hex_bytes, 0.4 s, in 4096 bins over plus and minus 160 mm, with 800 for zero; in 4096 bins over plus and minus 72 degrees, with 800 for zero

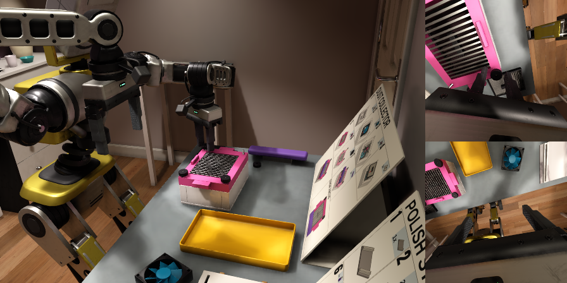R -200 287 661, 0 100 0, -37 0 -93, 110. L -45 451 944, 0 100 0, -62 0 78, 37. Base. Camera 1351, -2 43 90, 100 6 0

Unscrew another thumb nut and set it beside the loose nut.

8008008008008008000007FF806801800800800B2A800800800
